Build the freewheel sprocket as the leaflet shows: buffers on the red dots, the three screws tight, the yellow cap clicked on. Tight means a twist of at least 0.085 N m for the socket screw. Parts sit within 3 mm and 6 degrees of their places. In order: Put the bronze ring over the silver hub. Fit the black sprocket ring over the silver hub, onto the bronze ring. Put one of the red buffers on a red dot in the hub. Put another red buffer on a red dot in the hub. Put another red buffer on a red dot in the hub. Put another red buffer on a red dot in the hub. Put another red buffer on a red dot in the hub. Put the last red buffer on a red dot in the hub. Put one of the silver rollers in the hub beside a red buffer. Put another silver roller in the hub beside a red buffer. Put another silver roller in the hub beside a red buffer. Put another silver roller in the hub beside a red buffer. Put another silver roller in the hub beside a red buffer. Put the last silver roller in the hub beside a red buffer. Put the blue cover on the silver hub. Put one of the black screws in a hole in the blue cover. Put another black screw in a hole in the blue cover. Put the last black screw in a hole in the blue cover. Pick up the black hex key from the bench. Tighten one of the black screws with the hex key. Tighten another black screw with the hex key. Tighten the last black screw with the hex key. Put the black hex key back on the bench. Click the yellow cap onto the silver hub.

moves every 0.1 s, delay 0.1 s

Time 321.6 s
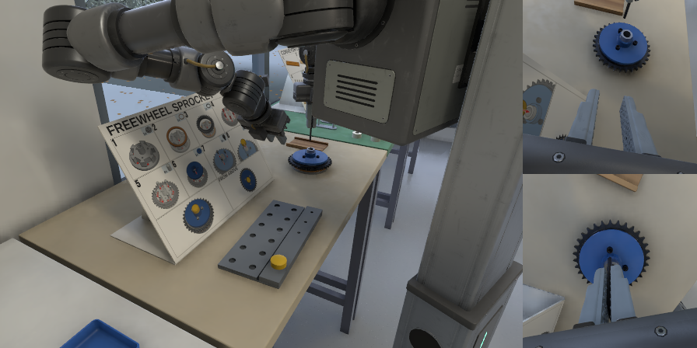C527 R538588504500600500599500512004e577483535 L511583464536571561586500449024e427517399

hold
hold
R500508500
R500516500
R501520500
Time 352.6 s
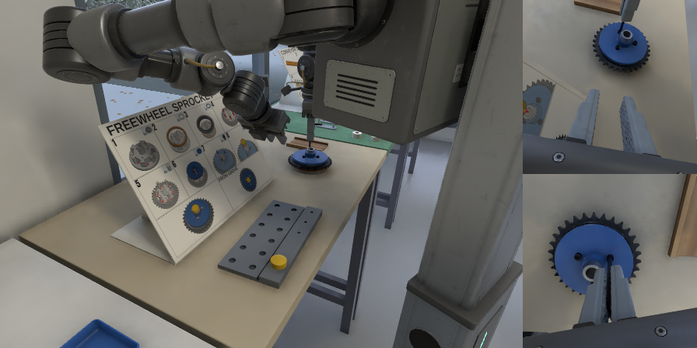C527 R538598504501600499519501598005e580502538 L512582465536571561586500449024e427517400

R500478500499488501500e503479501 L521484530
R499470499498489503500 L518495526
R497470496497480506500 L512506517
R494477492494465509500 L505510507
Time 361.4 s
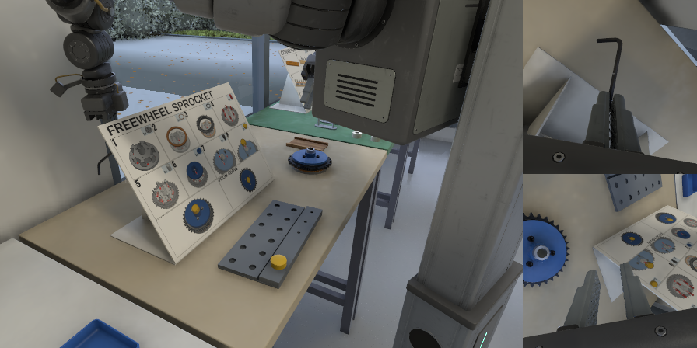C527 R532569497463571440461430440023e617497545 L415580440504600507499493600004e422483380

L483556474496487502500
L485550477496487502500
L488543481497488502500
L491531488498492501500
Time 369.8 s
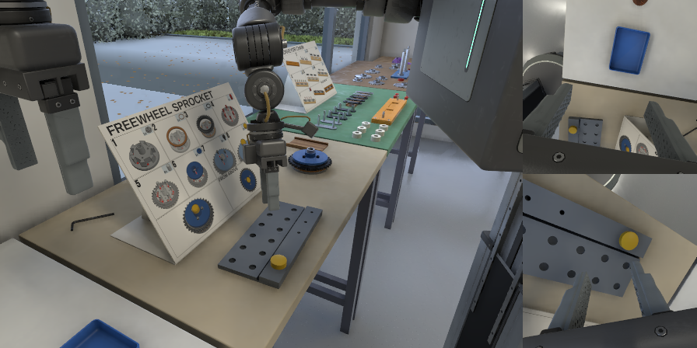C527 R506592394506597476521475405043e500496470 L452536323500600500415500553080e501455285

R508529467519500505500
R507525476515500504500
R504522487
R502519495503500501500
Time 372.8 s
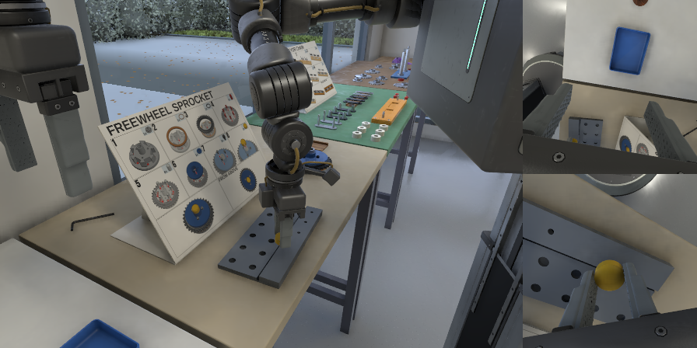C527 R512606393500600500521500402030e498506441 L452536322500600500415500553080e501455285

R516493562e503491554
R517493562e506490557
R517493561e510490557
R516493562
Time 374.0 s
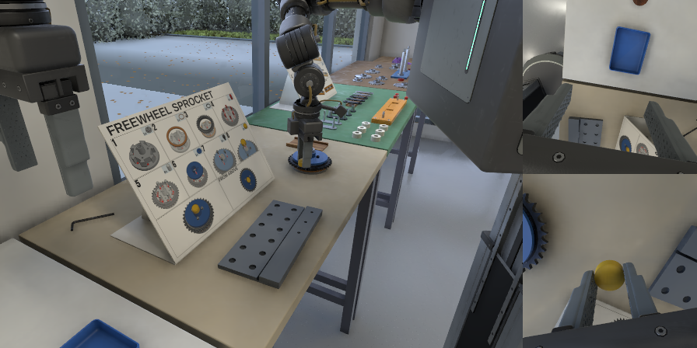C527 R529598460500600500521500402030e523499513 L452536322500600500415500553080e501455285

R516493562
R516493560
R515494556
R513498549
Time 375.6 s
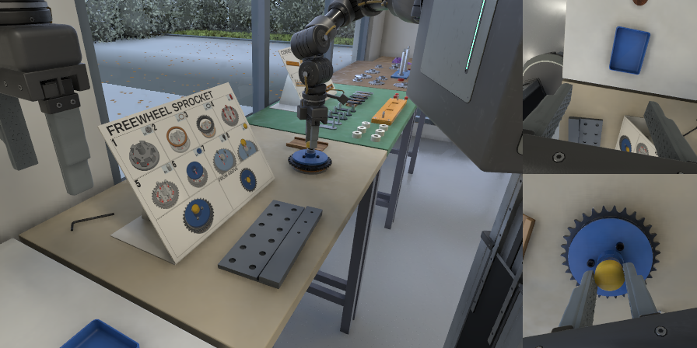C527 R538601498500600500521500402030e570501540 L452536322500600500415500553080e501455285

R500505500
R500502500
hold
hold
hold
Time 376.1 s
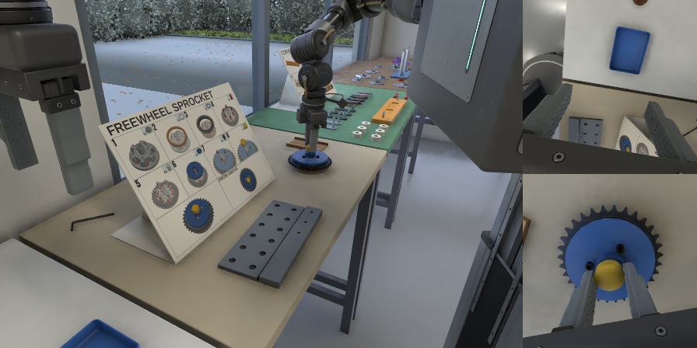C527 R538603498500600500521500402030e569502540 L452536323500600500415500553080e501455285

R500502500
R500505500
R500507500
R500506500
hold
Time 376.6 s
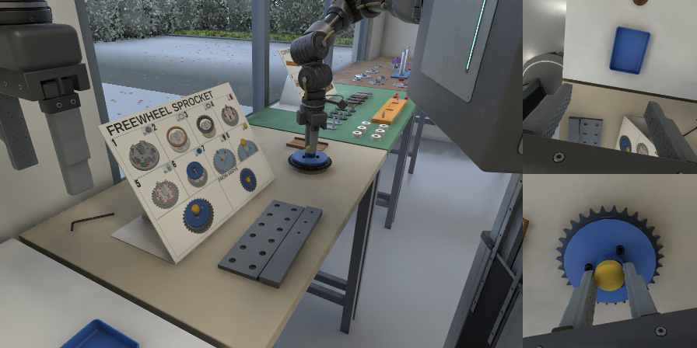C527 R538604498500600500521500402030e568503540 L453536322500600500415500553080e501455285

hold
hold
R500502501
R500498501
hold
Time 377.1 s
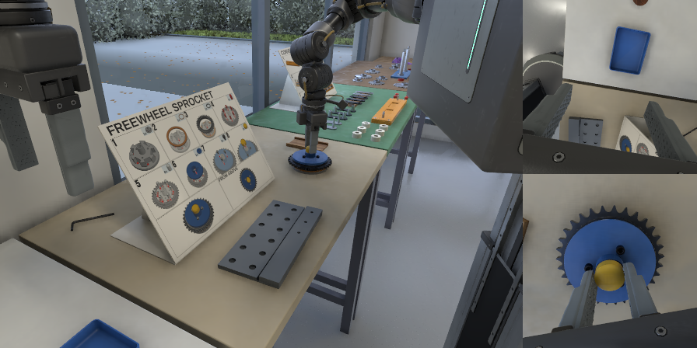C527 R538604498500600500522500402030e568503540 L453536322500600500415500553080e501455285

hold
hold
hold
hold
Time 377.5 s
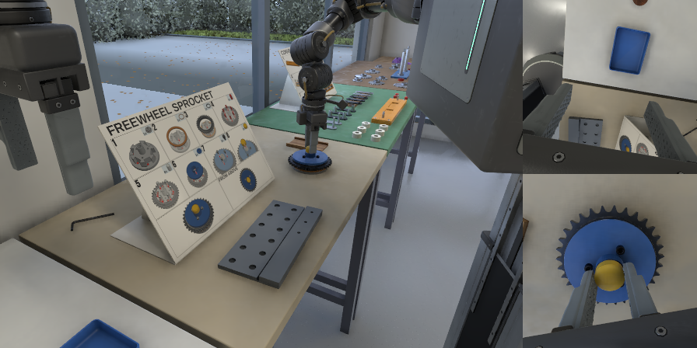C527 R538604498500600500522500402030e568503540 L452536322500600500415500553080e501455285

R499499500
R499500500500500500512
hold
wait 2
R500498500
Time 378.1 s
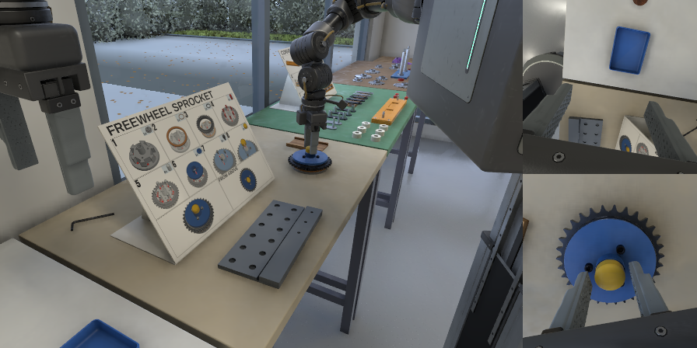C527 R538604498500600500522500402042e568503540 L452536322500600500415500553080e501455285

R501490500
R500480501
R495469502
R489462504500500500540
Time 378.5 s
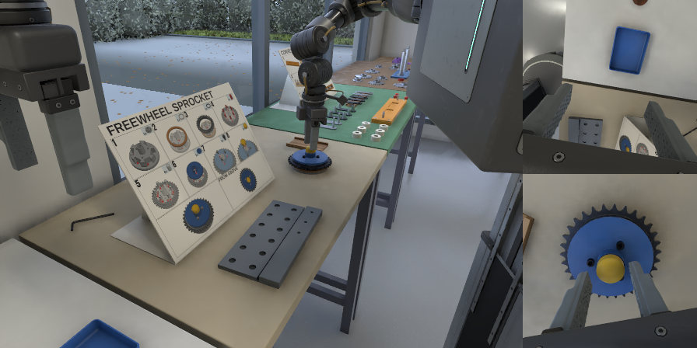C527 R538601498500600500521500402042e570501540 L452536323500600500415500553080e501455285

R480458507500500500540
R474459509500500499540
R471460510501500499530
R474465509
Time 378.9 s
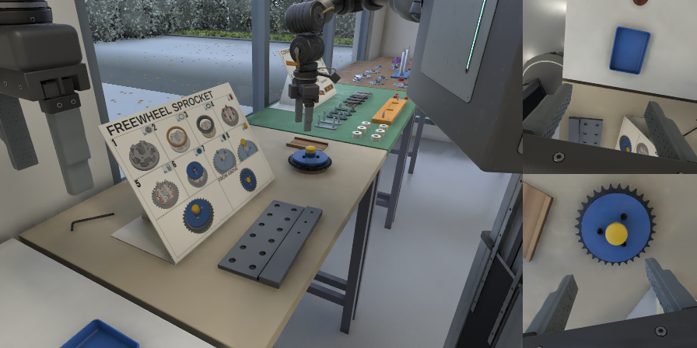C527 R530584501500600500522500402082e571496541 L452536322500600500415500553080e501455285

R480473507e491483497
R486482505500500500500e492484496
R493491502e497489499
Re499495500
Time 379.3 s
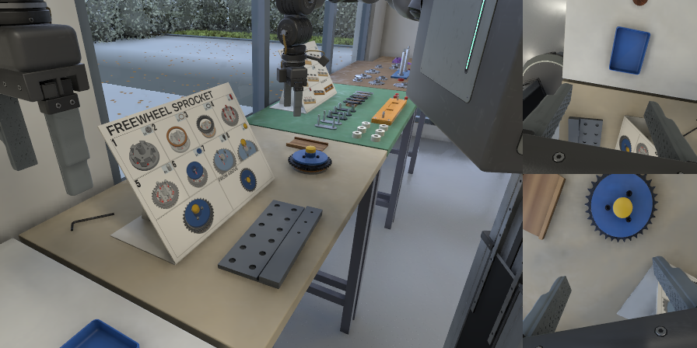C527 R523575503500600500522500402090e568490539 L452536322500600500415500553080e501455285

R500500500
hold
hold
hold
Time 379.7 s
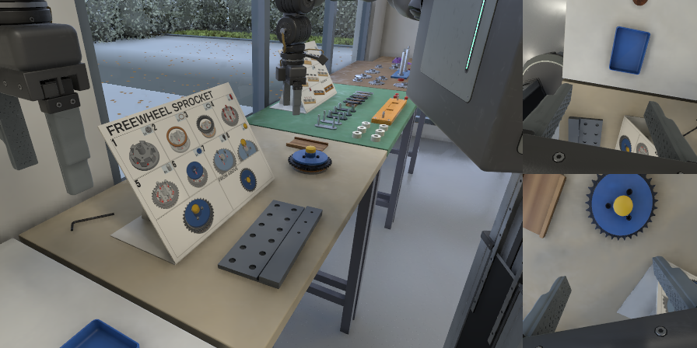C527 R522574504500600500522500402090e567489539 L452536323500600500415500553080e501455285

hold
hold
hold
hold
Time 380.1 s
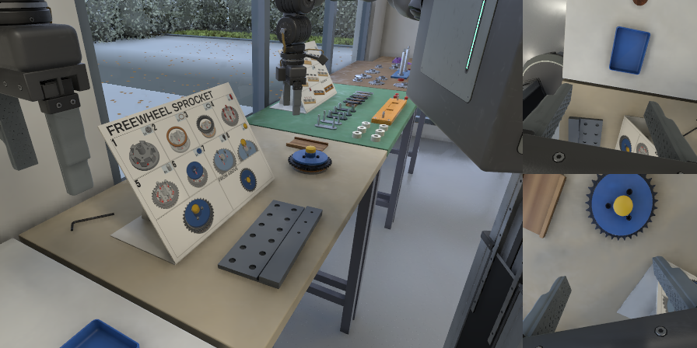C527 R522574504500600500522500402090e567489539 L452536322500600500415500553080e501455285

hold
hold
hold
hold
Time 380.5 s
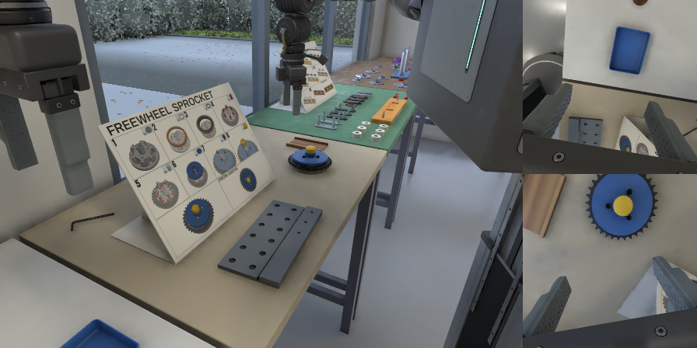C527 R522574504500600500522500402090e567489539 L452536322500600500415500553080e501455285

done
